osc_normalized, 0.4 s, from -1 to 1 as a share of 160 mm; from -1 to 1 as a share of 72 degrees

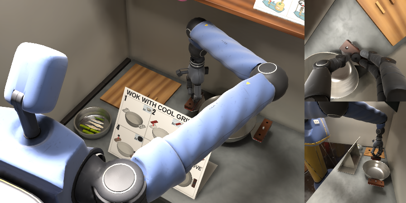R 853 -143 125, 0 0 -100, 84 54 0, 26, tips 0 -25 177, 15 23 178, -15 24 178. Base. Camera -450 -597 1549, 61 31 -73, 44 -90 -1

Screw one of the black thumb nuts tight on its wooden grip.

[0.005, -0.004, 0.002, 0.002, 0.002, 0.372, 0.66, 0.000, 0.000, 0.000, 0.000, 0.000, 0.000, 0.000, 0.000, 0.000, 0.000, 0.000, 0.000]
